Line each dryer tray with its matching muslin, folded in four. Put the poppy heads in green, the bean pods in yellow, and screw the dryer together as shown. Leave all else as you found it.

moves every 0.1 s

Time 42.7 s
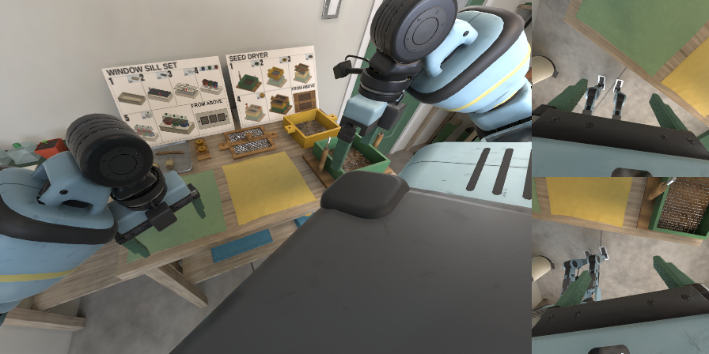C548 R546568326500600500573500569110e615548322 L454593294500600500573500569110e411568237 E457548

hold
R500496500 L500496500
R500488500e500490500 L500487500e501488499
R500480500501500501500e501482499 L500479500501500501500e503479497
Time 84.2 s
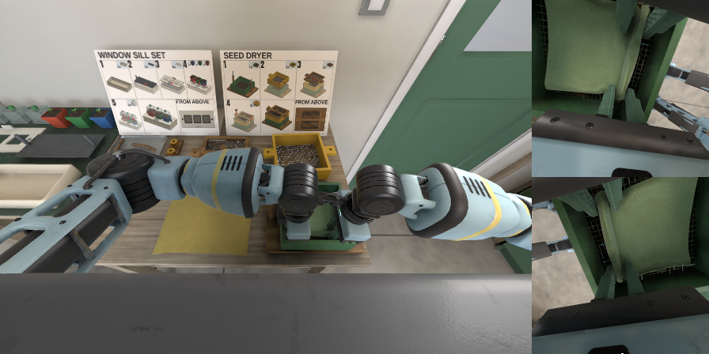C554 R545627295490599501503500600020e624572270 L521627295510599499497499400020e438572299 E500554

R499487500 L501477500
R499483500 L501470500
R500483500 L501467500
R500480500 L498460500
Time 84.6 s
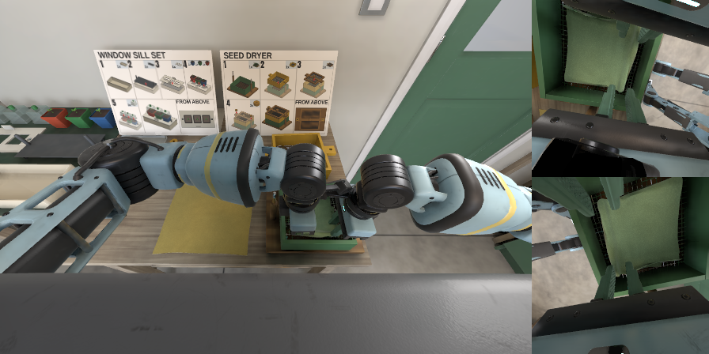C554 R544620295489599501503500600020e624570272 L521614295511599499497499400020e439566301 E500554

R500477500 L492458498500500501510
R499473500 L475475492500500502500
R498471499500500500510 L458495487500500503500
R492477492500500498500 L449510486500500503500e457503495
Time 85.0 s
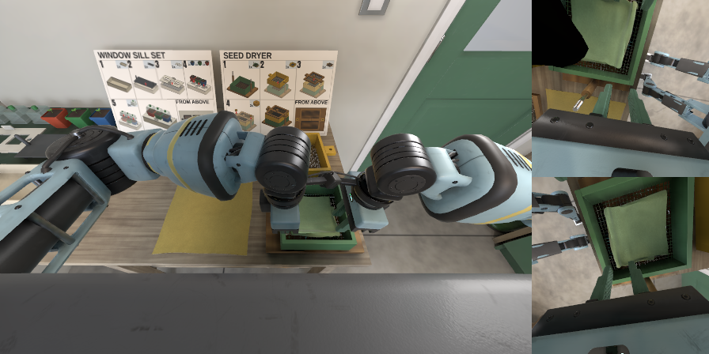C554 R544608294490599501503499600030e624566274 L508605291508600500497500400030e431561302 E500554

R486486485499500496500 L449516487500499503500e455504492
R482495481499499496500 L449518487500499504500
R482502481500499496500 L449517487500500504500
R483507481500500496500 L451516486500500504500
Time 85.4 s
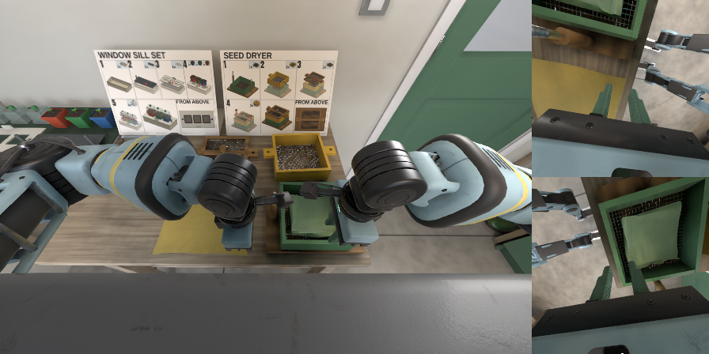C554 R536607286496600501502499600030e616566281 L486613286503600500498500400030e411564297 E500554

R483509483500500496500e478506515 L454515486
R487509486500499497500e481502513 L466511490500500502500
R490507490500499498500e487499510 L478507493500500502500
R496504494499500499500 L491503497
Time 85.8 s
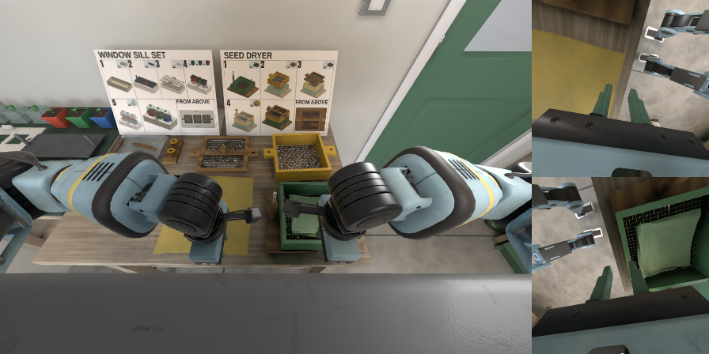C554 R531610281500600501502499600030e608568287 L474617281500600500498500400030e397565290 E500554

hold
hold
hold
hold
B500503500
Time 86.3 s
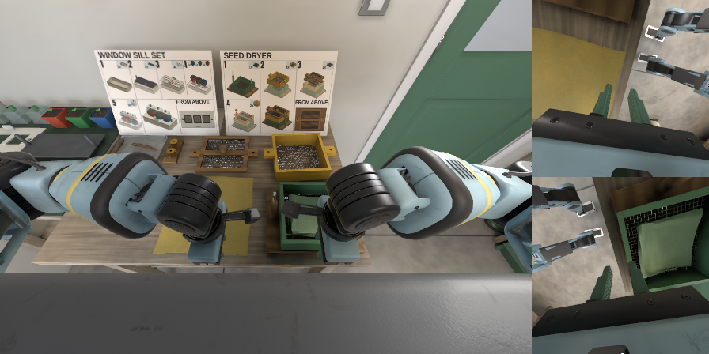C554 R531610280500600500502500600030e607568287 L473617281500600500498500400030e397565290 E500554

B501508500
B502514500
B502520500
B502525500
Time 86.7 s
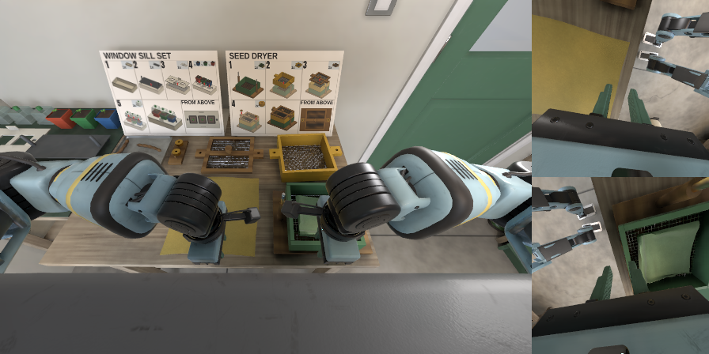C554 R531610280500600500502500600030e608568287 L473617281500600500498500400030e398565290 E500554

B503529500
B504532500
B504534500
B504536500
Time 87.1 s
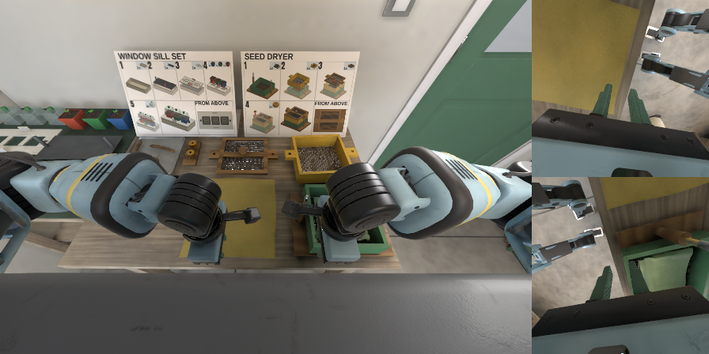C554 R531610280500600500502500600030e609568287 L473617281500600500498500400030e399565290 E500554

B503536500
B503535500
B503534500
R500500500 B504531500
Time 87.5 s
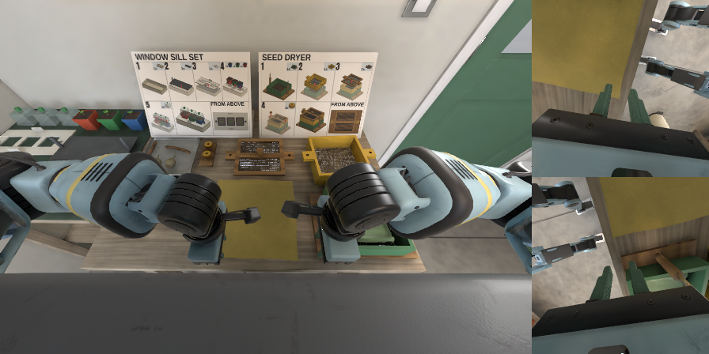C554 R531610281500600500502500600030e609568287 L473617282500600500498500400030e399565290 E500554

B503527500
B502523500
B502519500
B502513500
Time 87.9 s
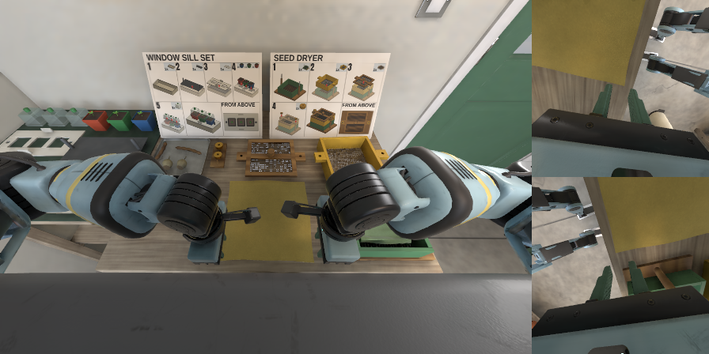C554 R531610281500600500502500600030e608568287 L474617282500600500498500400030e398565290 E500554

B501507500
hold
hold
hold
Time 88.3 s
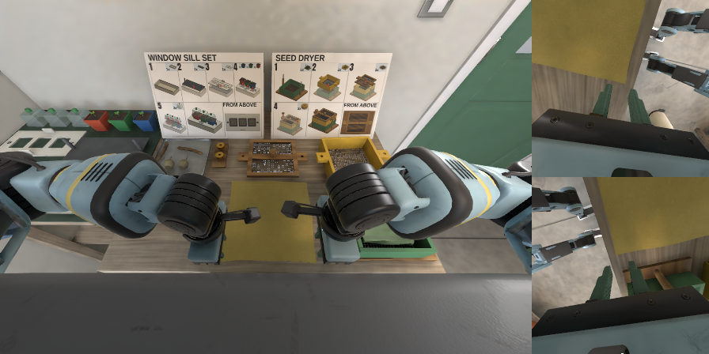C554 R531610281500600500502500600030e607568288 L473617282500600500498500400030e397565290 E500554

hold
hold
R501515499 L500510500
R502529499 L501519499
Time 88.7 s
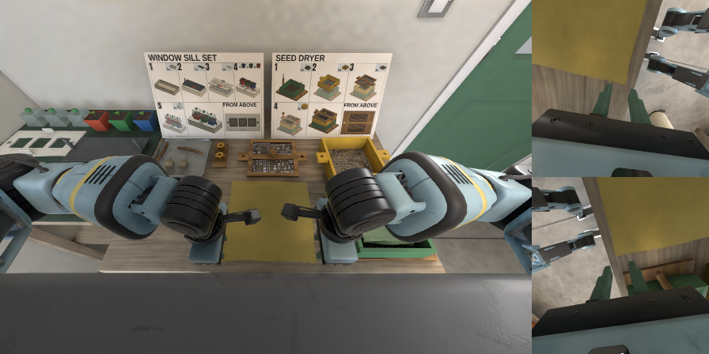C554 R531615280500600500502500600030e607569287 L473620281500600500498500400030e397566290 E500554

R502535499 L501522499
R501534500 L500521499
R500529500 L499519499
R499522500 L499515500
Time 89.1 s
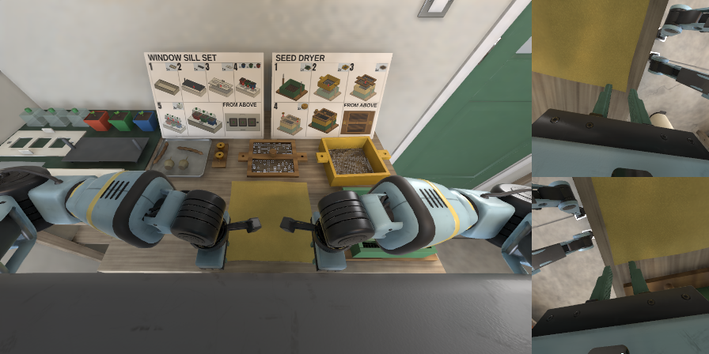C554 R532628280500600500502500600030e609576282 L473629281500600500498500400030e397571288 E500554

R499512500 L500509500
R500504500
hold
hold
R500500500
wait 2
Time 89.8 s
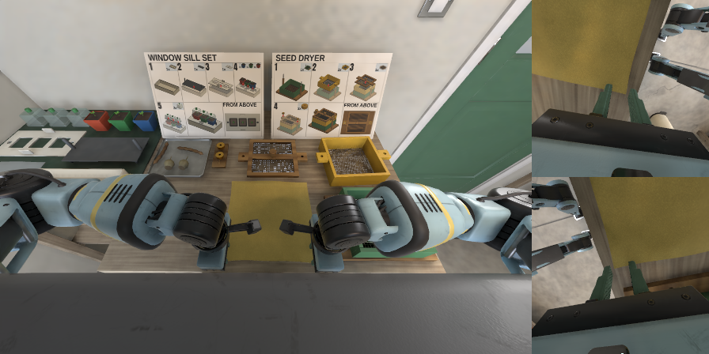C554 R532630280500600500502500600030e609578281 L474630281500600500498500400030e397572287 E500554

R500503500 L499503499
R499509501500501500500 L499509499
R498513501 L498513498500501500500
R497513501500501500500 L498513498
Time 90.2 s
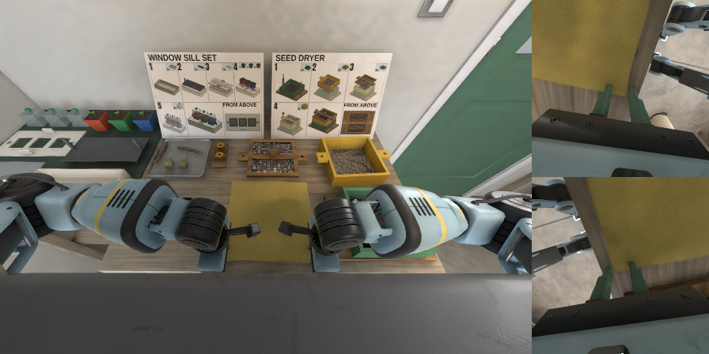C554 R531634281500600500503500600030e608579281 L473634280500600500497500400030e396574286 E500554

R498510500 L498510499500501500500
R499506500 L499506500
L500503500
R501502500 L500503500
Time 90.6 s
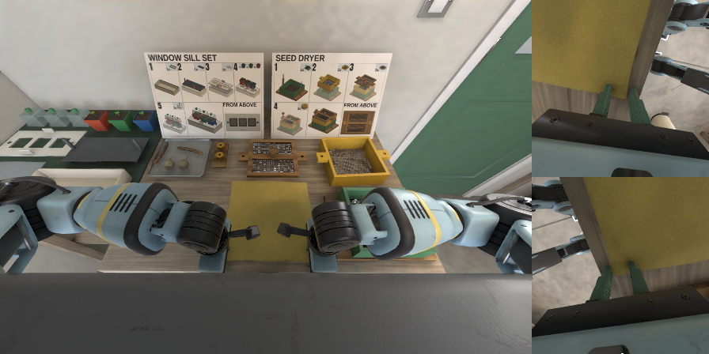C554 R531636281500600500503500600030e608581281 L473636281500600501497501400029e396575286 E500554

R501502500500500500490 L500502500499500500470
R500502500500500500490
R500502500500500500490
R500502500500500500490
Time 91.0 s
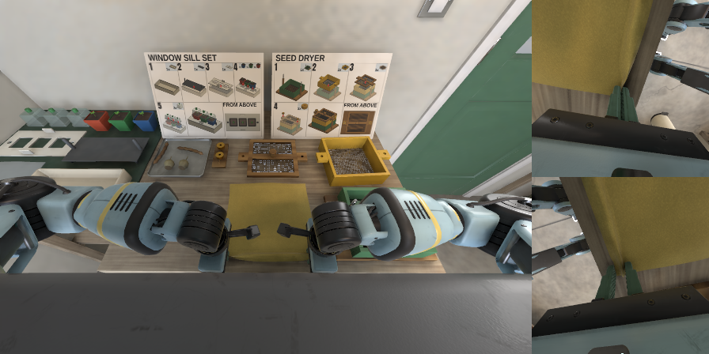C554 R531636281500600500503500600011e608581280 L473636281500600500496500400002e396575286 E500554

R501502500500500500491 L500502499
R501501500500500500495
hold
L500501499
R500502500
hold
L500502500
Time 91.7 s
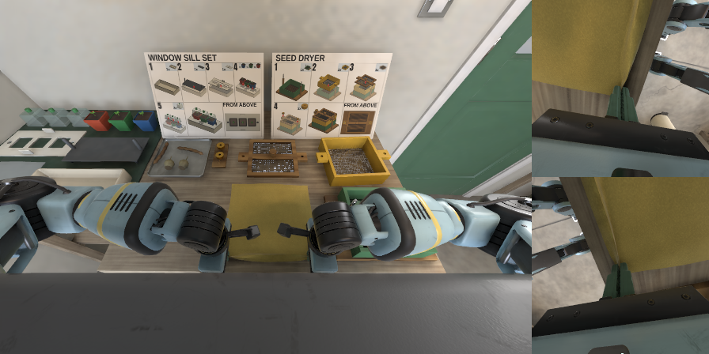C554 R531636281500600501503499600003e608581280 L473636281500600500497500400002e396575286 E500554

hold
hold
R501501500
hold
hold
R500502500
hold
hold
hold
hold
hold
hold
R501501500 L500501500
hold
L500502500
R500502500
hold
hold
hold
hold
hold
hold
R500501500
hold
hold
R501502500
L500501499
hold
L500502500
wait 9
R500501500
hold
hold
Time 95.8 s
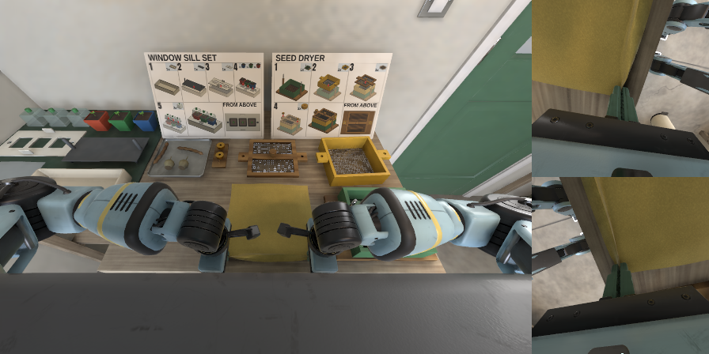C554 R531636281500600501503499600003e608581280 L473636281500600500497500400002e396575286 E500554

R501486507 L500486506
R502471514499501500500 L500470514
R502463522498501500500 L501462523499500500500
R501464527497500499500 L502463528498500500500
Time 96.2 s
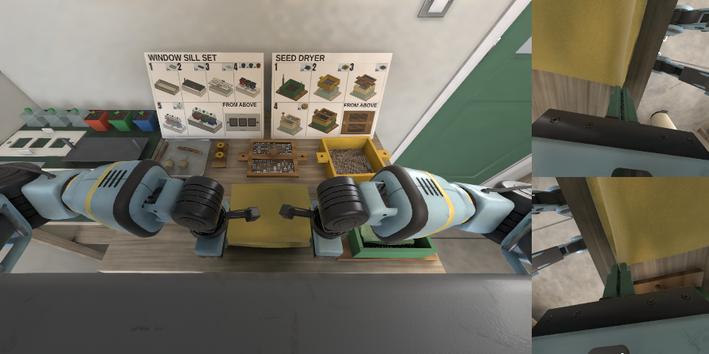C554 R531624288500600499504501600003e608575283 L473624288500600499497499400002e396569288 E500554

R500469532495500500500 L502468533496500501500
R501475536494500500500 L502475537493500501500
R502483539492500500500 L502483541492500500500
R501490541491500500500 L502490543491500500500
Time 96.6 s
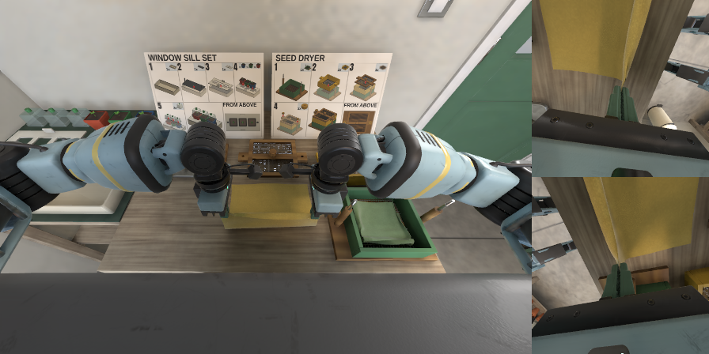C554 R532614303500599488504512599003e606568288 L474614304500599489497489401002e398562292 E500554

R501500542490500501500 L502499544490500500500
R502509542489500501500 L502508542489500500500e523499511
R503517540489500500500 L503515541489500500500
R502522538489500500500 L502519540489500501500
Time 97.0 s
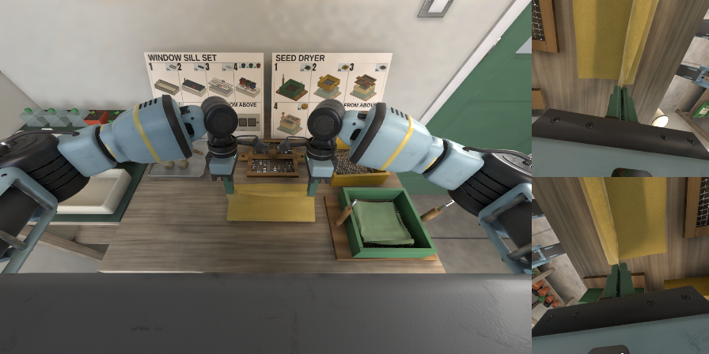C554 R532618321499596471503529596003e598568293 L475617322499596472496472404002e408561296 E500554

R501525533490500500500 L500524534490500501500
R500525529492500500500 L499526529492500501500
R500523521494500500500 L499525523494500501500
R501521515496500500500 L500522518496500500500
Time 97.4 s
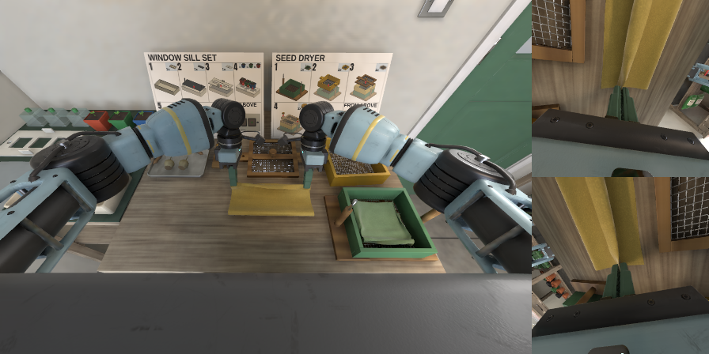C554 R533628332498591460503540591003e585570296 L475627334499592460497460408002e423565299 E500554

R502519512498500500500 L500519514498500500500
R501516511498500500516 L500517510498500501516
R500510507 L500511506
R500504502
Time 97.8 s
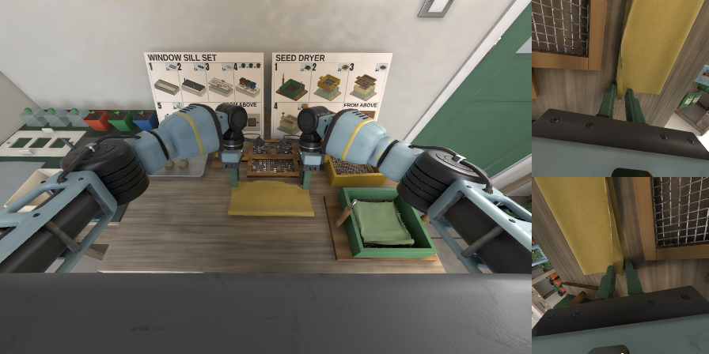C554 R533634336498590457503543590019e578572297 L475633338498590457497457410018e431568300 E500554

hold
R500498500 L500498500
R500488503 L500489503
R500478506500500500522e501486505 L501479504500500500522
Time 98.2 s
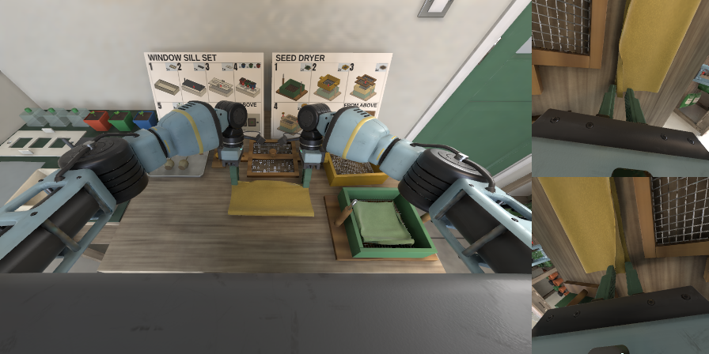C554 R533630337498590457503543590019e578571298 L475630339498591458497458409018e431567300 E500554

R498476506501498500500 L502477501501498501500
R494480504503496502500 L505480495503495502500e485488500
R489487502506490505500 L509486485507489503500
R488491502509484507500 L513492476511483505500
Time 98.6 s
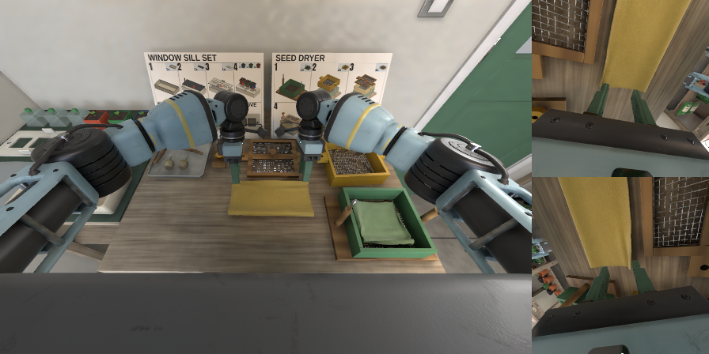C554 R530623338498593463491536593041e579566299 L478622334499594465509465407040e425562301 E500554

R484495501511479508500 L515496468513478505500
R480496502513476508500 L517496464515475504500
R479498502514474507500 L519495462515473503500
R478499501515473506500 L522495462515472502500
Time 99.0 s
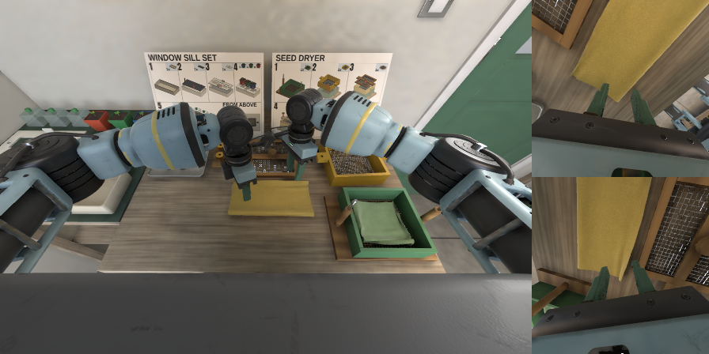C554 R521621339498598482454515588041e581566299 L486620319502599488546488412040e413563298 E500554

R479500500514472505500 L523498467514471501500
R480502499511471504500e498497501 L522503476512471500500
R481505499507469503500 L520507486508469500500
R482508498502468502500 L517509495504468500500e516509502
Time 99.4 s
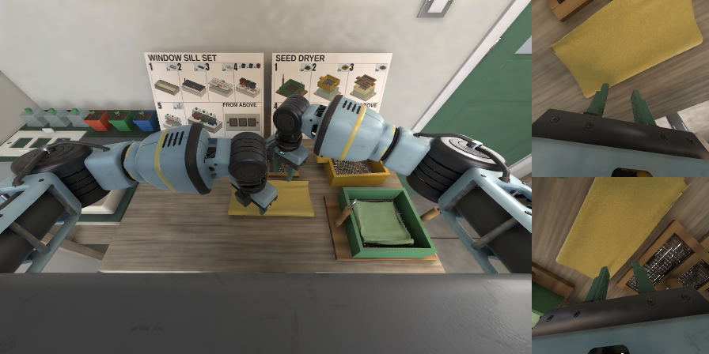C554 R513623339497600495420501560041e580565300 L495622310503600505580501440040e416566298 E500554

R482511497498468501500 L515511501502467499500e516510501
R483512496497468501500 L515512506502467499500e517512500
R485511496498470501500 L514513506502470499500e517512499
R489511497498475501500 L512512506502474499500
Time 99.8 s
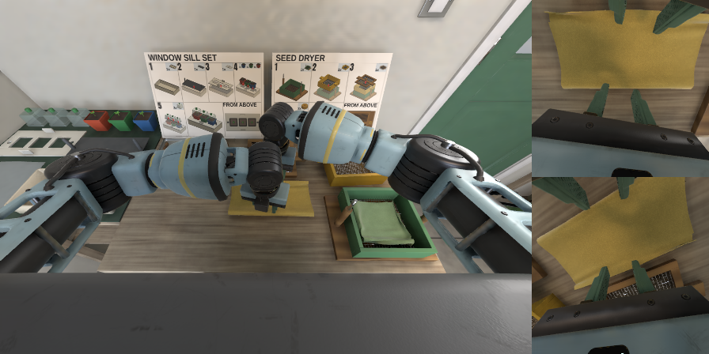C554 R506628337500600490402501518041e572566300 L501627312501600509598501481040e423571298 E500554

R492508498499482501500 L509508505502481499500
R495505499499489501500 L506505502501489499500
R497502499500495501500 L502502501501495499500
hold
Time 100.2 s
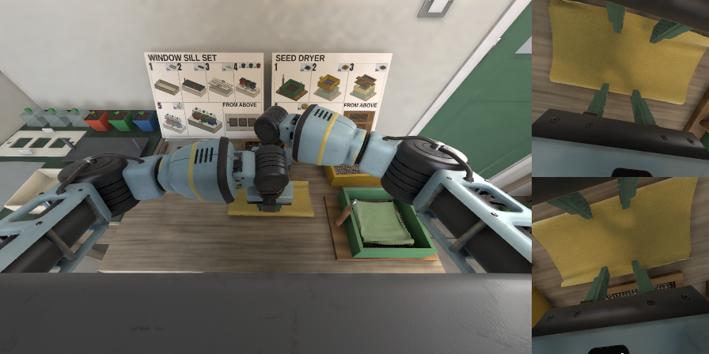C554 R504630337500599489400500504041e568567300 L503629313500599511600500497040e426574297 E500554

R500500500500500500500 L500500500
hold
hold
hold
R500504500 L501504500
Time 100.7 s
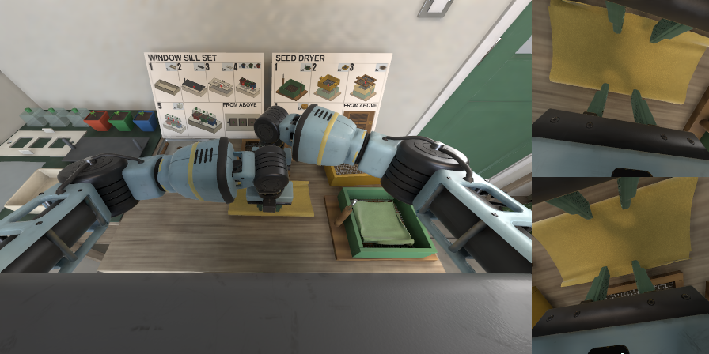C554 R504630337500599489400500504041e568567300 L503629313501599511600500496040e426574297 E500554

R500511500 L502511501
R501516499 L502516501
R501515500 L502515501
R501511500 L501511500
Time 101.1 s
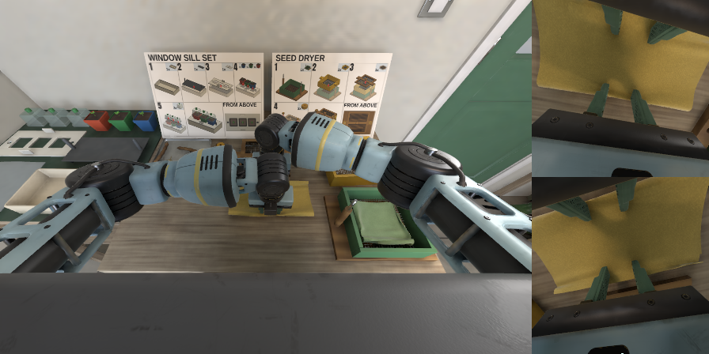C554 R504635337500599489400500504041e568570300 L504635314501599511600500496040e427576296 E500554

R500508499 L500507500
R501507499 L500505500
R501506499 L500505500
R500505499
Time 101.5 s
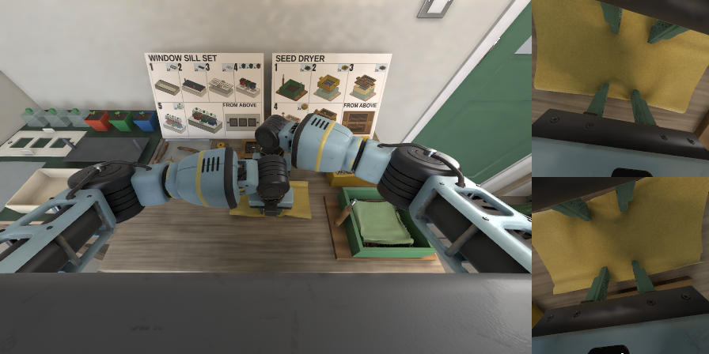C554 R504636337500599490400500504041e568570300 L504636314500599511600500496040e428577296 E500554

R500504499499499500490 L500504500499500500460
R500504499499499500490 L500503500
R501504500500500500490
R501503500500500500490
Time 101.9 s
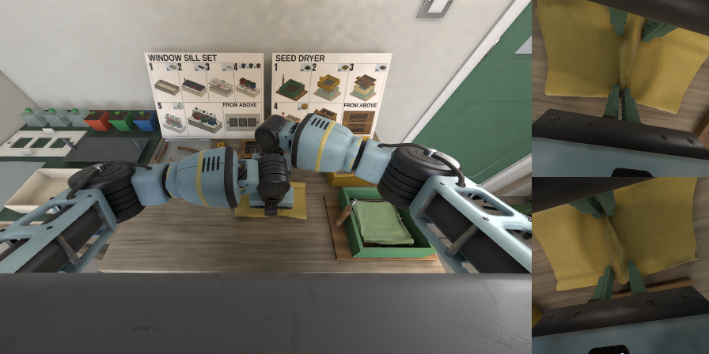C554 R504636337500599490400500503021e568570300 L504636314501599510600500496003e428577296 E500554

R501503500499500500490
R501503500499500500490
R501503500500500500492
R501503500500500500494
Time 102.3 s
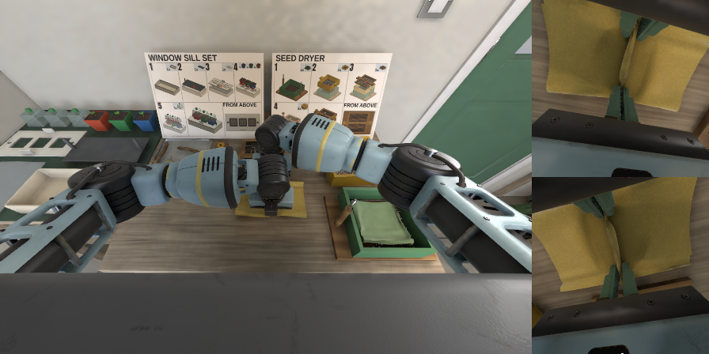C554 R504636337499599490400500503004e568570300 L504636314501599510600500496003e428577296 E500554

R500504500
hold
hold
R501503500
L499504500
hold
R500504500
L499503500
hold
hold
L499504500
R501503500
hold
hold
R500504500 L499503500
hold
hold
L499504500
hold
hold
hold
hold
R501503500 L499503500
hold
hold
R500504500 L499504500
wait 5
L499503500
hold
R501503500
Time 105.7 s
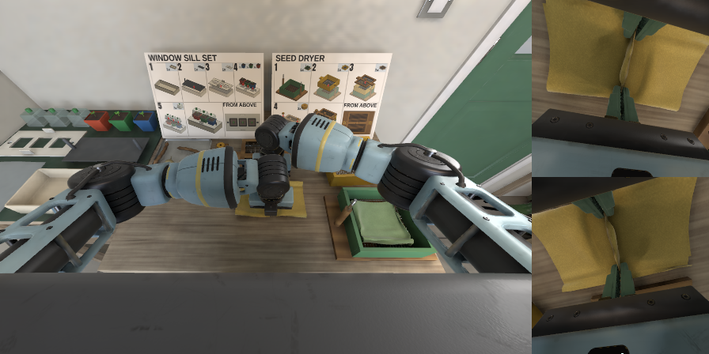C554 R504635337499599489400500503004e568570300 L504636314501599510600500496003e428577296 E500554

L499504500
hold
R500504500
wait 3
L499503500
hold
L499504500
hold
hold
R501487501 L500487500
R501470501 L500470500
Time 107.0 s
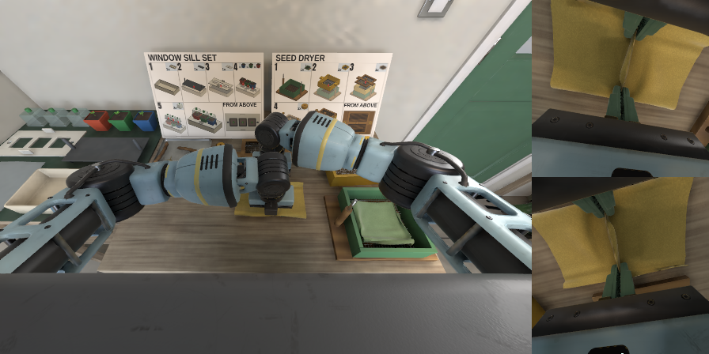C554 R505632336500599489400500503004e568570299 L504632314501599510600500496003e428577296 E500554

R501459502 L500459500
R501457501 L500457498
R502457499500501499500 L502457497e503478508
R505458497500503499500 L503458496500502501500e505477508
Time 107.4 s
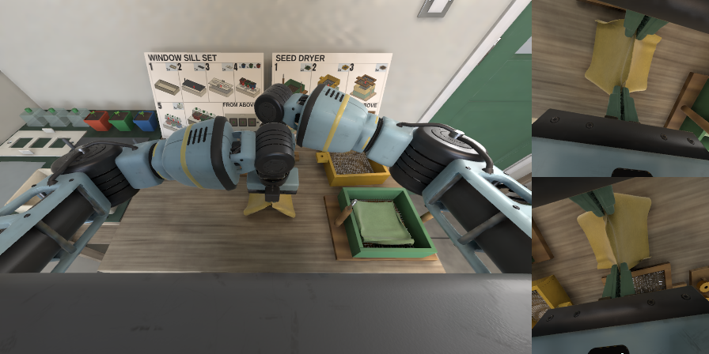C554 R505614336500599490400500504004e571562302 L505613313501599511600500496003e428568299 E500554

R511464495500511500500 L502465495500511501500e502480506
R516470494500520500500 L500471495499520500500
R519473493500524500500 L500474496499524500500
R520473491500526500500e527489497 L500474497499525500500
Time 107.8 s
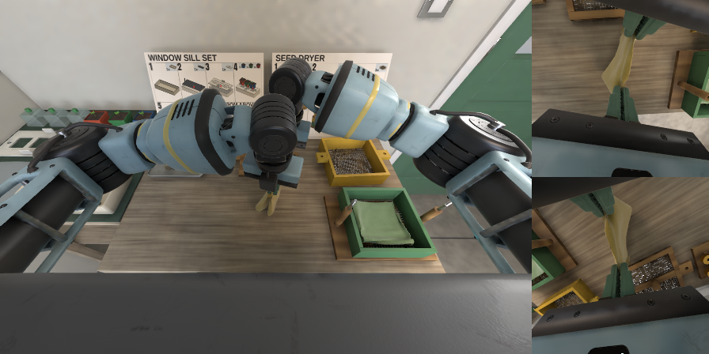C554 R512600333497599490405500532004e579557302 L505600311503599510595500467003e427561301 E500554

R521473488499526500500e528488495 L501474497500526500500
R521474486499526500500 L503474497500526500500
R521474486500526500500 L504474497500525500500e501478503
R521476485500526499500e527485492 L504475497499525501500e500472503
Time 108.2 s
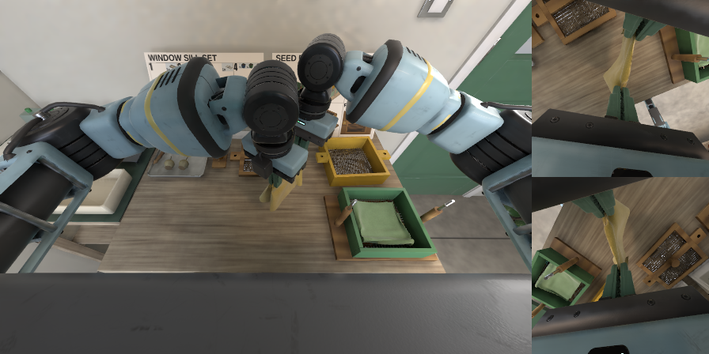C554 R521589327493599492424500565004e591552299 L506589310507599508575500434003e427553303 E500554

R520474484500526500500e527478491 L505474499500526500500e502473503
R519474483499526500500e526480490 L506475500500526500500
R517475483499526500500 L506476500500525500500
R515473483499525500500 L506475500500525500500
